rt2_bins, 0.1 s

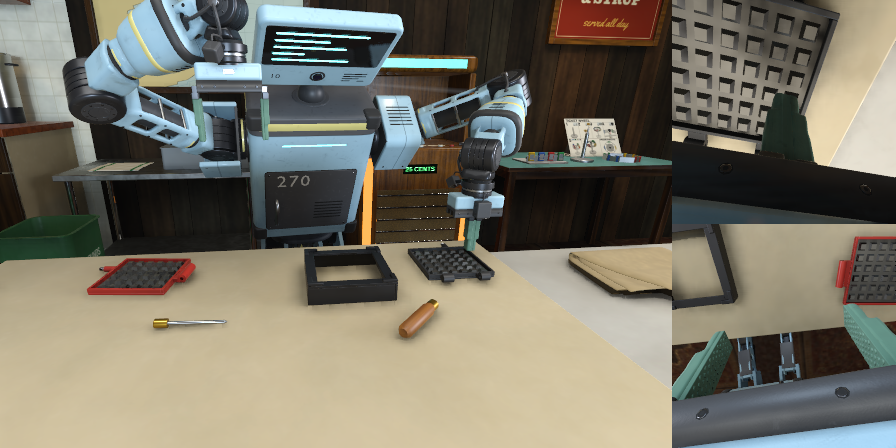R 423 -196 307, 0 1 -100, 0 -100 -1, 102. L 444 314 49, 0 0 -100, 10 99 0, 0. Base. Camera 1166 -177 373, -92 22 -32, 23 97 0

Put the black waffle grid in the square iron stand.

0 128 137 122 130 128 127 44 128 130 128 126 128 128 255 128 128 128
